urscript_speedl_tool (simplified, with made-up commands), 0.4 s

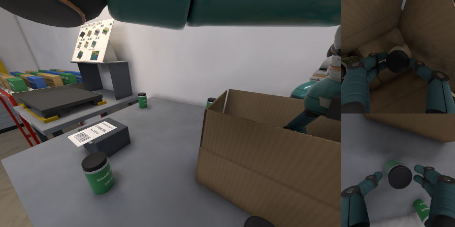R 381 211 332, -28 96 0, -88 -25 39, 65, tips 0 -42 145, 12 40 146, -12 41 147. L 280 163 157, 27 96 2, 38 -8 -92, 40, tips 0 29 145, 12 -28 146, -12 -29 146. Base. Head 0 26. Camera 1072, 0 44 90, 100 0 0

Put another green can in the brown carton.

right: speedl(in_tool([0.000, 0.000, 0.000, 0.00, 0.00, 0.00]), a=5)
right: rq_move(122)
right: set_thumb([0.000, 0.000, 0.000])
right: set_index([0.000, 0.000, 0.000])
right: set_middle([0.000, 0.000, 0.000])
left: speedl(in_tool([-0.017, -0.005, 0.061, 0.00, 0.00, 0.00]), a=5)
left: rq_move(204)
left: set_thumb([0.000, 0.000, 0.000])
left: set_index([0.000, 0.000, 0.000])
left: set_middle([0.000, 0.000, 0.000])
set_base([0.000, 0.000, 0.000])
set_head([0.00, 0.00])
